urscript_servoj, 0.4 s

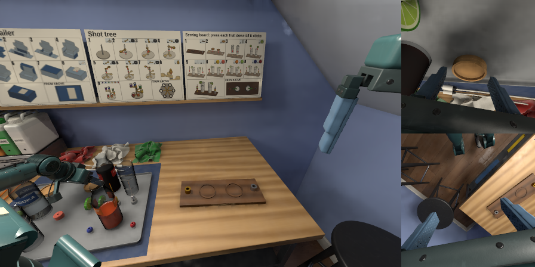R joints 120 29 -71 100 -55 115 -97, 338 -101 406, 0 0 -100, 0 100 0, 110. L joints 101 113 -118 94 83 -43 2, 317 654 32, 47 15 -87, -31 95 0, 73. Torso joints 437. Base. Head 26 29. Camera 111 40 512, 79 38 -48, 43 -90 0
servoj([2.0912, 0.5121, -1.2458, 1.7469, -0.9647, 2.0065, -1.6893]) # right
rq_move(0) # right
servoj([1.7669, 1.9709, -2.0575, 1.6478, 1.4532, -0.7526, 0.0333]) # left
rq_move(86) # left
set_torso([0.437])
set_base([0.000, 0.000, 0.0000])
set_head([0.4497, 0.4993])

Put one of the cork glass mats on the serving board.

servoj([2.0959, 0.5092, -1.2440, 1.7387, -0.9618, 2.0118, -1.6909]) # right
servoj([1.7731, 1.9689, -2.0720, 1.6434, 1.4514, -0.7433, 0.0333]) # left
set_torso([0.434])
set_base([0.000, 0.000, 0.0001])
